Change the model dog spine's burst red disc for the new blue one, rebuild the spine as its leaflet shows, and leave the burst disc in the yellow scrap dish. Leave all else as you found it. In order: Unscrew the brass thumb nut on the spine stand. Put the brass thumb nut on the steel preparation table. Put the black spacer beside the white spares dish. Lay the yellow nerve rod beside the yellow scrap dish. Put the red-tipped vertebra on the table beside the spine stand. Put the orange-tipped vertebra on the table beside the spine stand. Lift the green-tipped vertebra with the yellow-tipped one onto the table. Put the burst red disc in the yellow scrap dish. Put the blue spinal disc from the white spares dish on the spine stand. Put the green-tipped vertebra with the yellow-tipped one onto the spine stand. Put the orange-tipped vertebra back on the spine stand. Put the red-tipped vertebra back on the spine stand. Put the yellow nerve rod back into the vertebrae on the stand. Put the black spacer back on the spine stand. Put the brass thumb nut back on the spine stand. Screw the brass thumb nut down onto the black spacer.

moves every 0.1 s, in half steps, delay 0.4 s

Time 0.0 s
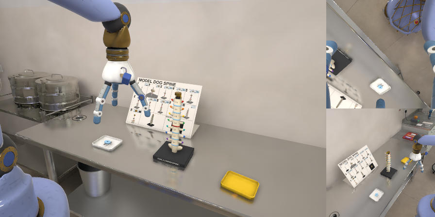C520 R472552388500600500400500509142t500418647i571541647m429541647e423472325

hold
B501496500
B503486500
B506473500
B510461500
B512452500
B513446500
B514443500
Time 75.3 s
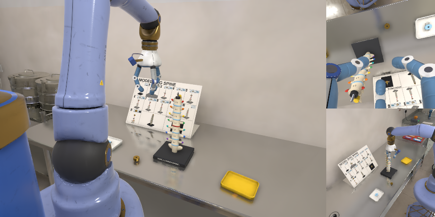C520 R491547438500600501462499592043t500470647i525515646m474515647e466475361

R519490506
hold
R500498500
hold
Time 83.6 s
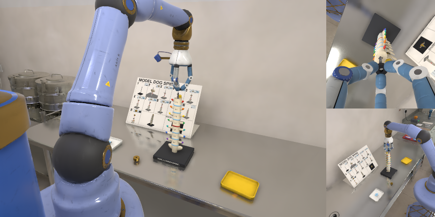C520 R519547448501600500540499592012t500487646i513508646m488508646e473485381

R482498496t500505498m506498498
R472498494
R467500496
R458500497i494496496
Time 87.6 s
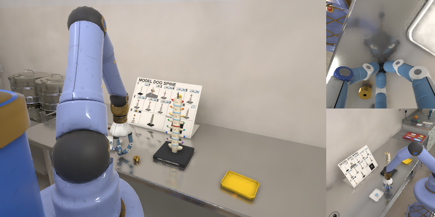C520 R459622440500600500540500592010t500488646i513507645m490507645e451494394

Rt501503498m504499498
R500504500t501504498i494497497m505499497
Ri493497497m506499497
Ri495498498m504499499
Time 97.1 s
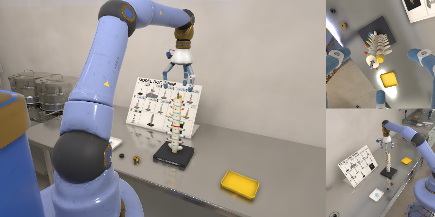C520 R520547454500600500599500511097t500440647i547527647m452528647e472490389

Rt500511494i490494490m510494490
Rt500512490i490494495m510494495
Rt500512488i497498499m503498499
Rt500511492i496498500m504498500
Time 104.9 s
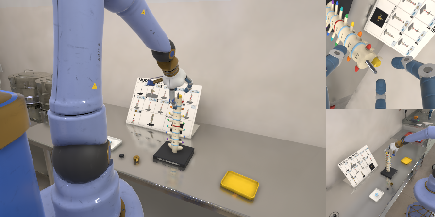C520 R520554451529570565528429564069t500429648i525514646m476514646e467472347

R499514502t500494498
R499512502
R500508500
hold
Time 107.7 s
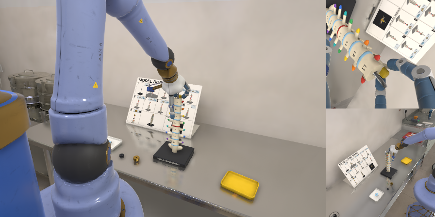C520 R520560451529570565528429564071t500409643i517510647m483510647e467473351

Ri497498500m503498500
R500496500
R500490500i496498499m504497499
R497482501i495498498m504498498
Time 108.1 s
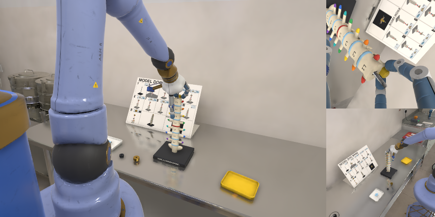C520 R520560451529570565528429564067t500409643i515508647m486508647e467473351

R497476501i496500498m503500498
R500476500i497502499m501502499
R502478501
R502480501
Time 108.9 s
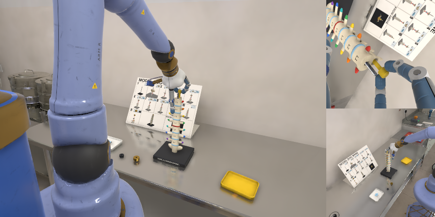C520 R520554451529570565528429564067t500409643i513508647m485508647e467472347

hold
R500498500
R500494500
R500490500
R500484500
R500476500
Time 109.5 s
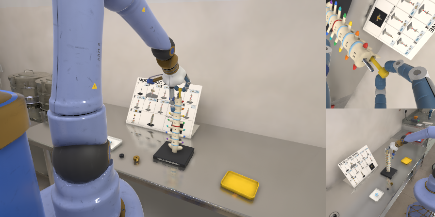C520 R520552451529570565528429564067t500409643i513509647m485508647e467472346

R500466500
R500462500
R502460501
R501456503
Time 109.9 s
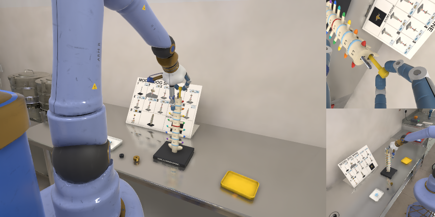C520 R520550452529570565528429564067t500409643i513509647m485508647e467472345

R500456500
R500456500
R500456500
R500456500
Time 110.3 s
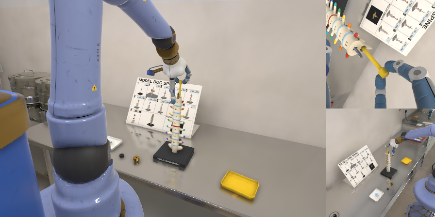C520 R520543452529570565528429564067t500409643i513509647m485508647e468472342

R500458500
R500460500
R500458500
R500458500
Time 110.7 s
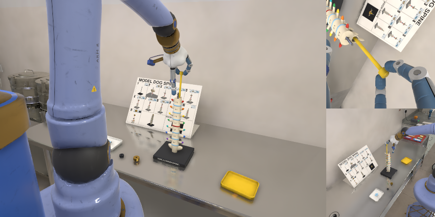C520 R520534452529570565528429564067t500409643i513509647m485508647e468472339

R500462500
R500470500
R500478500
R500484500
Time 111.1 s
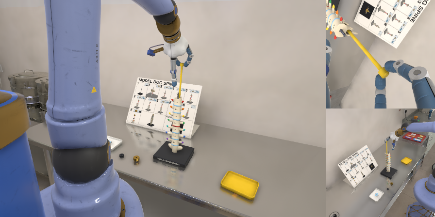C520 R520525451529570565528429564067t500409643i513509647m485508647e468472338

hold
hold
hold
R500490500
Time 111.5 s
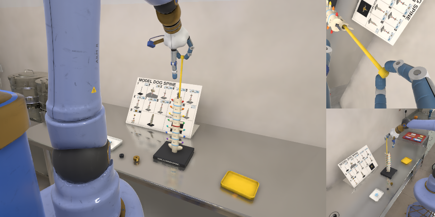C520 R520518451529570565528429564067t500409643i513509647m485508647e468472337

R500480500
R500468500
R500460500
R501456498
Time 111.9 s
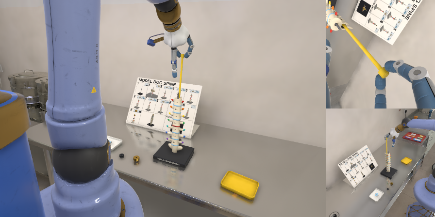C520 R520517451529570565528429564067t500409643i513509647m485508647e468472337

R501456498
R502460501
R501466503
R502472501
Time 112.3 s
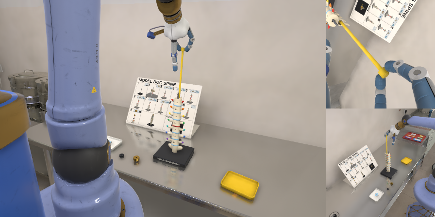C520 R520509451529570565528429564067t500409643i513509647m485508647e468472337

R503474499
R504478500
R507482499
R508486497
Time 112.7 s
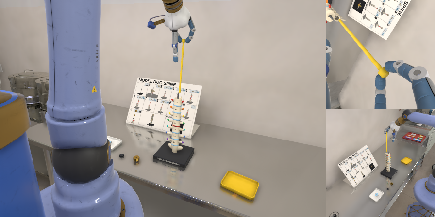C520 R520502451529570565528429564067t500409643i513509647m485508647e468472338

R509488495
R511490494
R516492494
R522496490
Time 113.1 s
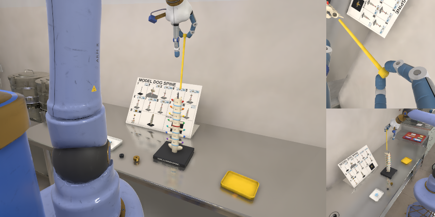C520 R521498451529570565528429564067t500409643i513509647m485508647e468472340

R525498487
R528500486
R530500487500498500500
R531502485497492501500
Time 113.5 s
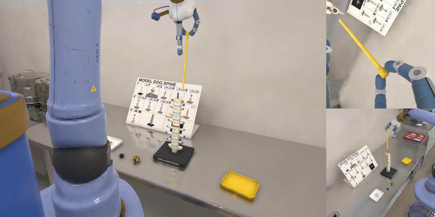C520 R524496450529570565528429564067t500409643i513509647m485508647e468472340

R531506483493486501500
R532512481489478504500
R535516480487470505500
R537526475485464504500
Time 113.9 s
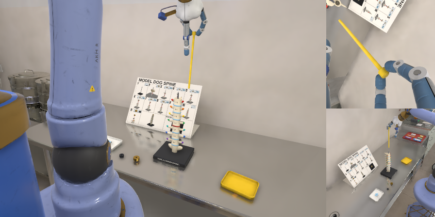C520 R531496447527571565527430566067t500409643i513509647m485508647e469472342

R541536472484464502500e522514570
R540544467484464502500
R540550469484464502500
R540560467484464502500
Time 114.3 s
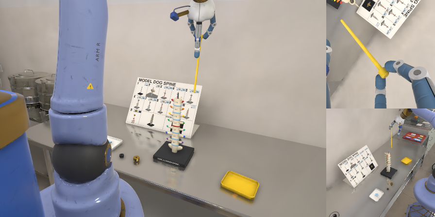C520 R536499443515576563517435574067t500409643i513509647m485509647e470473348

R539566471483466499500
R535568476484466497500
R531572479484464497500
R529574478483464495500
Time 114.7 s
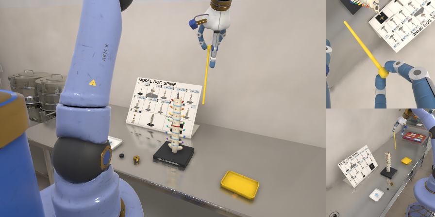C520 R544509436498583555497445583067t500409643i513509647m485509647e476476362

R529578478483466495500
R526578481483466493500
R524582484485466494500
R520584485484466491500e520526530
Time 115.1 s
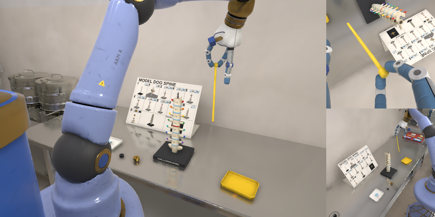C520 R551524431487589544474455585067t500409643i513509647m485509647e485481370

R516584487484466491500
R513582490487466490500
R514578493488466488500
R513566495488466488500
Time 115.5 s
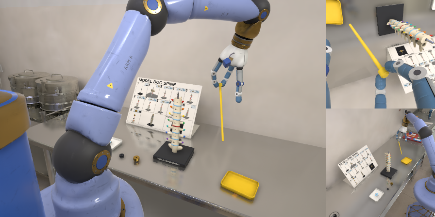C520 R557541426482594530451465580067t500409643i513509647m485509647e492487376

R511552500488466488500
R507536503491472490500
R503524503495480491500
R499512502498490495500
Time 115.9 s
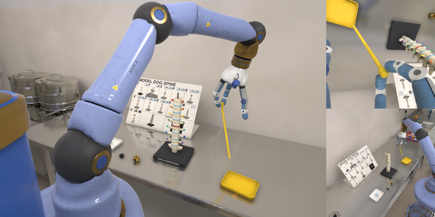C520 R560558424483597516430477568067t500409643i513509647m485509647e495491382

hold
hold
hold
R505500504499494497500
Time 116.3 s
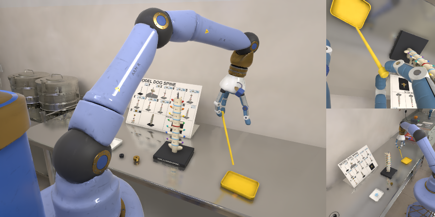C520 R562565424488599508418485555067t500409643i513509647m485509647e495494385

R512500507496486494500
R520500513494478493500e512520518
R528502516495472491500
R538504523496468489500
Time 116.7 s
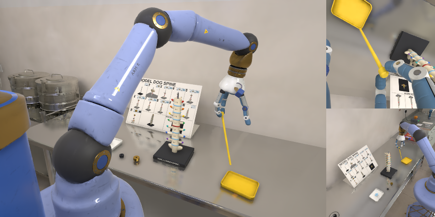C520 R562565425488599508417486553067t500409643i513509647m485509647e495494385

R543504525497468488500
R548506525497468488500
R548508525497468488500
R549510523498468488500
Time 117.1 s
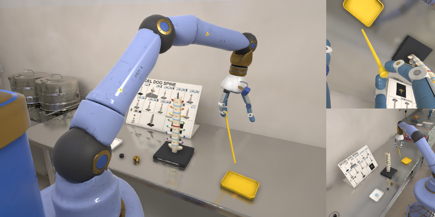C520 R567566427492600503409492540067t500409643i513509647m485509647e498498388

R549512523500468489500i501498499m502499499
R550512520501470487500i501497499m504498499
R548512519501470487500i501497499m505497498
R542512518501468487500
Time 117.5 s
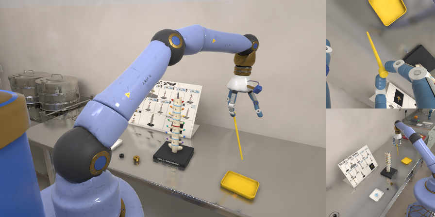C520 R578567434501600499401501515067t500409643i513509647m485509647e507508392

R537512516501468487500i498500499
R531512514504468486500i495502499m502500499
R524512510504468486500
R517510507503468488500
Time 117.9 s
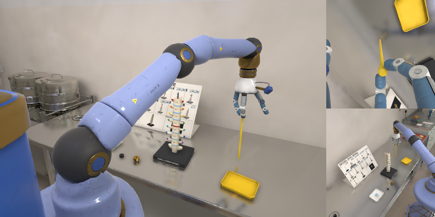C520 R587569438508600500400508495065t500409643i515506647m488507646e513514392

R511510505503470488500
R506510501504476491500e490466483
R500504500503482493500e498462469
R492500499502490494500
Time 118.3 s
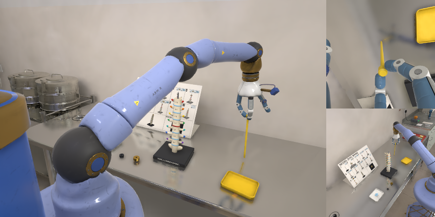C520 R593572440517598505406517472065t500409643i514508647m487507646e514517392

R485500495
R475504491e480468485
R470508485
R465510480e477456473
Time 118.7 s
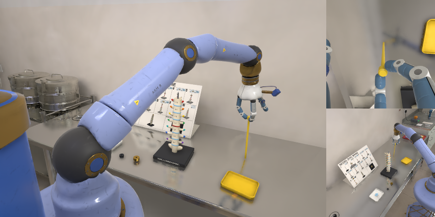C520 R594574441521597510412523458065t500409643i514508647m487507646e513511389

R457512479501500498500
R450518478e475454463
R447524477
R449528476500500500500
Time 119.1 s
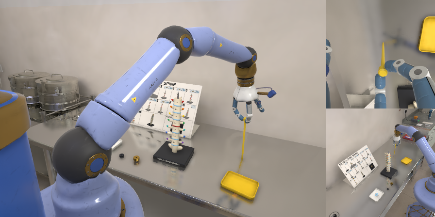C520 R589575439522597510413524457065t500409643i514508647m487507646e509504385

R449530478
R451532477500500500500
R456536476501500498500
R458538477
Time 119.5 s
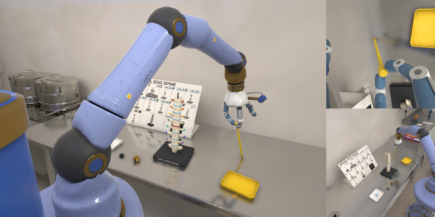C520 R579579434523597511413526457065t500409643i514508647m487507646e504494378

R458540477e492486483
R460542481500500500500
R463544484
R464546487501500498500
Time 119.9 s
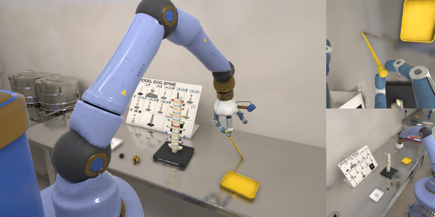C520 R568587429525596512414527457065t500409643i514508647m487507646e497488375

R469548486
R471548485
R474548489
R475552491501500498500
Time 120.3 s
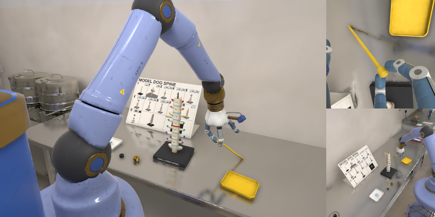C520 R560597425525596512414528458065t500409643i514508647m487507646e495486374

R480556491
R484552491
R490548493501500498500
R493540495
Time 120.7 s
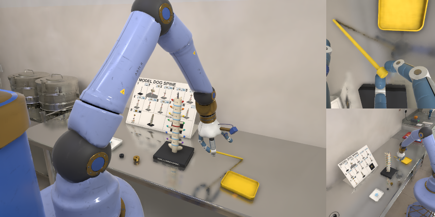C520 R555606423526596512414529458065t500409643i513508647m487507646e495487375

R495534496
R497526497
R496518498
R497508501i503499501m497502502
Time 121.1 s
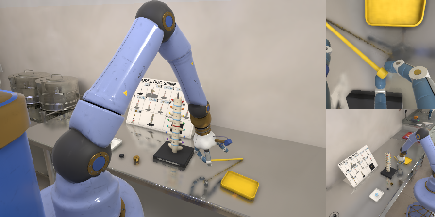C520 R552617421527595513415530458064t500409643i513508646m488507646e497491380

Ri504499501m495502502
Rm496502502
Ri500501500m499500500
R500500500i499501500m501499499
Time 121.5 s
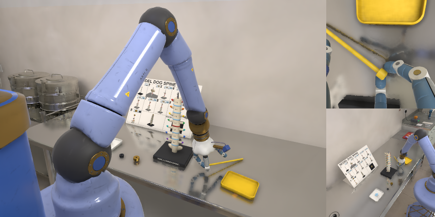C520 R551622421527595513415530458064t500409643i512508646m488507646e498494383

Rm502499499
R501502498i499500500
R501504498i497500499m503499499
R500506500i496500499m504499499
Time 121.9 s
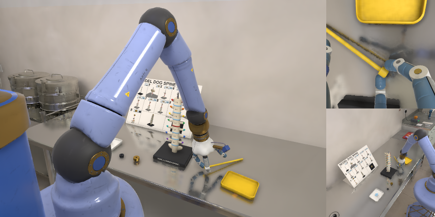C520 R551622421527595513415530458067t500409643i515508647m485508647e498494383

R501508503i495500499m504499499
R502508501i494499498m505499498
R500506500
R498506499
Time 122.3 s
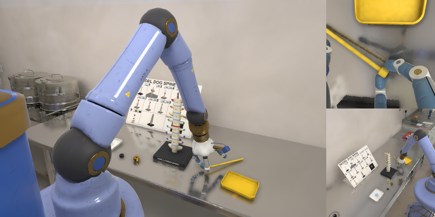C520 R551622420527595513415530458066t500409643i514508647m486508647e499494383

Ri495500498m505499498
R500502500
hold
hold
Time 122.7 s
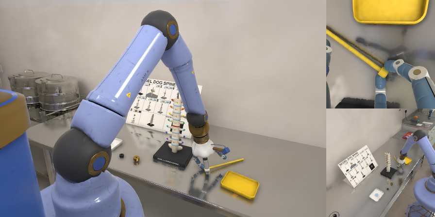C520 R551624421527595513415530458065t500409643i513508647m486508647e499496384

R500502500
hold
R500504500
hold
Ri500501500
hold
Ri500502501
hold
Ri499503501
Ri498503501
R500500500i497504501
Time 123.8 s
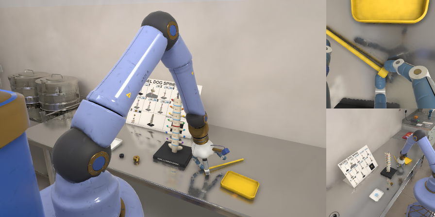C520 R551625421527595513415530458065t500409643i514507646m487507646e499496385

hold
R500500500i497503500
R500500500i498502500
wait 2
Ri501504500m497501500
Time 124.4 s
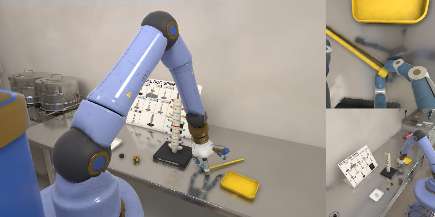C520 R551624421527595513415530458065t500409643i514508647m487507647e499496385

hold
Rm497501500
Ri502502500m498502500
Ri503501500m498502500
Ri503500500m498502500
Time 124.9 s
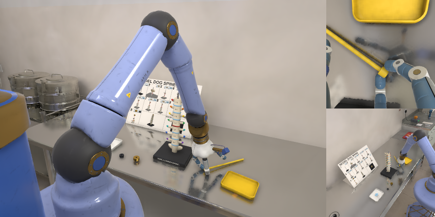C520 R551624421527595513415530458066t500409643i514508647m486507647e499496385

Ri504499500m498502500
Ri505499500m498502500
Ri504501500m498501499
Ri504503501m497501499
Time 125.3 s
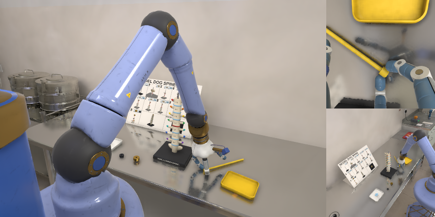C520 R551624421527595513415530458070t500409643i515510646m483509647e499496385

Rm497502500
Ri503505502m496502501
R500498500t500504502i504507503
R500492500i506509503
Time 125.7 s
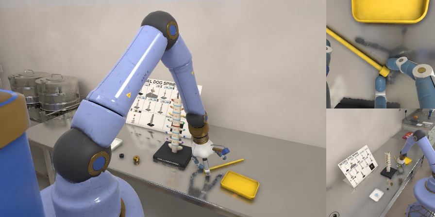C520 R551624421527595513415530458074t500409643i520509646m481511646e499496385

R500482500i506510503
R500468500i505507501
R500456500i500499499
R500452500i497494498
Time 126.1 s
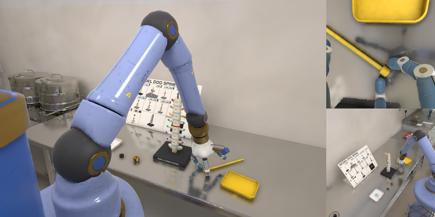C520 R551624421527595513415530458077t500410644i521511647m477512646e499496385

R500456500i497494498
R500462500i498496498m500501500
R500470500
R500484500500500500500
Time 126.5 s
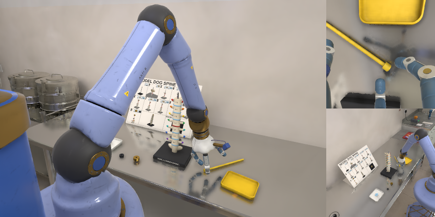C520 R551618421527595513415530458082t500413645i526519649m477513646e497492381

R502494501
hold
hold
Rt500499499
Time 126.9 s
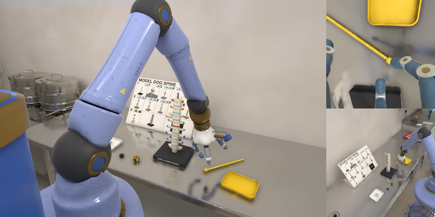C520 R551610421527595513415530458078t500413645i523513647m477513646e494488377

Ri507504503m493504503
Rt500502500i521512504m478513505
Rt500503501i534519503m468519503
Rt500505502i538522498m465520499
Ri528516495m472516495
Ri516509496
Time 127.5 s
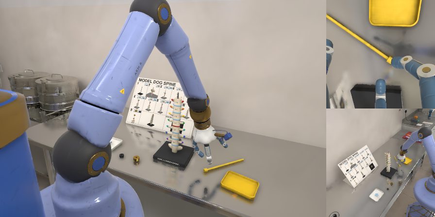C520 R551609421527595513415530458084t500412645i527515648m473516648e494488376

hold
Ri503502499m497502499
Rt500506500i498499500m502499500
R500492500500506500500t500513500i493496500m507496500
